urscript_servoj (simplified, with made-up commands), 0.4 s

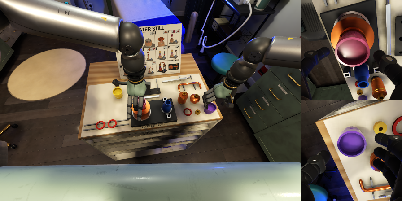R joints 110 59 -126 114 -69 2 56, 460 -337 960, 0 0 -100, 7 100 0, 69, tips 0 -44 145, 23 43 146, 0 43 146, -23 43 147. L joints 110 18 -111 114 -69 11 -6, 445 47 1019, 0 0 -100, 98 -19 0, 68, tips 0 44 143, 23 -97 134, 0 -42 145, -23 -102 129. Torso joints 803. Base. Head -1 57. Camera 125 -3 1516, 54 -1 -84, -1 -100 0
right: servoj([1.9273, 1.0273, -2.1964, 1.9890, -1.2072, 0.0421, 0.9789])
right: rq_move(116)
right: set_thumb([0.000, -0.044, 0.145])
right: set_index([0.023, 0.043, 0.146])
right: set_middle([0.000, 0.043, 0.146])
right: set_ring([-0.023, 0.043, 0.147])
left: servoj([1.9211, 0.3109, -1.9457, 1.9823, -1.1967, 0.1978, -0.1117])
left: rq_move(117)
left: set_thumb([0.000, 0.044, 0.143])
left: set_index([0.023, -0.097, 0.134])
left: set_middle([0.000, -0.042, 0.145])
left: set_ring([-0.023, -0.102, 0.129])
set_torso([0.803])
set_base([0.000, 0.000, 0.0000])
set_head([-0.0147, 0.9989])

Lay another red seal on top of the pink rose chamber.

right: servoj([1.9265, 1.0268, -2.1967, 1.9879, -1.2065, 0.0420, 0.9782])
right: rq_move(114)
right: set_thumb([0.000, -0.045, 0.145])
left: servoj([1.8990, 0.4569, -1.9813, 2.0566, -1.2046, 0.1373, -0.0314])
left: rq_move(140)
left: set_thumb([0.000, 0.038, 0.134])
left: set_index([0.023, -0.102, 0.129])
left: set_middle([0.000, -0.036, 0.135])
set_base([0.000, 0.000, -0.0001])
set_head([-0.0162, 0.9969])
